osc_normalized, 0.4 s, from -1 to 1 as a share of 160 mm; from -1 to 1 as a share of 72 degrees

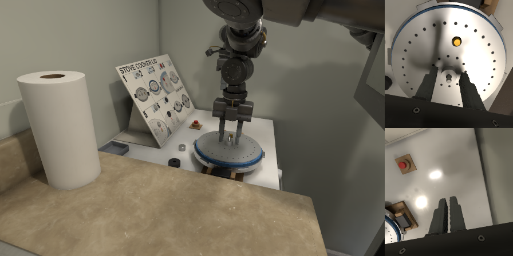R 579 -257 161, 0 0 -100, 0 -100 0, 6. L 469 49 80, -1 0 -100, -100 -10 1, 38. Base. Camera 360 645 391, 33 -84 -43, -92 -38 4

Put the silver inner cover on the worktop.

[0.000, 0.000, 0.000, 0.000, 0.000, 0.000, 0.85, 0.001, -0.002, -0.030, 0.001, 0.001, -0.028, 0.31, 0.000, 0.000, 0.000]
